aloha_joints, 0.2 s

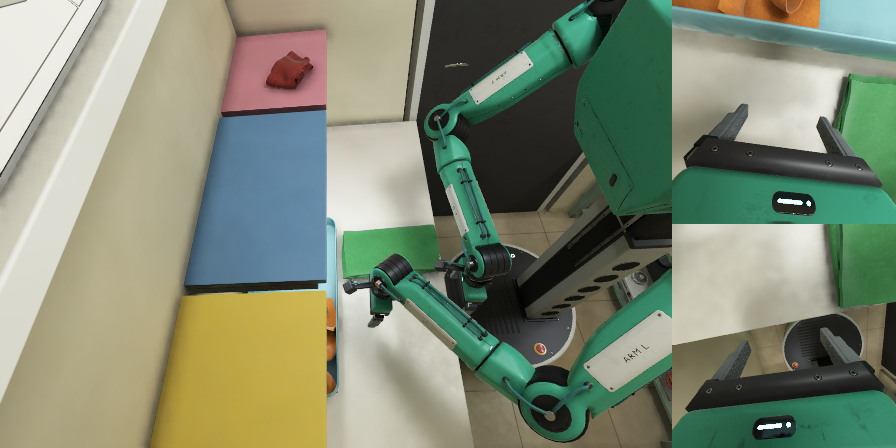R joints 50 -2 -101 90 42 -82 102, 363 158 64, 12 4 -99, -4 -100 -5, 104. L joints 40 30 -64 88 36 -78 49, 603 177 66, 23 4 -97, -4 -100 -5, 102. Torso joints 827. Base. Camera 631 468 1027, 6 -50 -86, -100 2 -8
[0.693, 0.530, -1.119, 1.535, 0.637, -1.362, 0.854, 0.93, 0.879, -0.037, -1.763, 1.575, 0.739, -1.428, 1.785, 0.94, 0.827, 0.000, 0.000, 0.000]

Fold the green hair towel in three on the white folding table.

[0.715, 0.434, -1.102, 1.447, 0.678, -1.368, 0.843, 0.80, 0.905, 0.038, -1.748, 1.606, 0.777, -1.452, 1.733, 0.79, 0.827, 0.000, 0.000, 0.000]
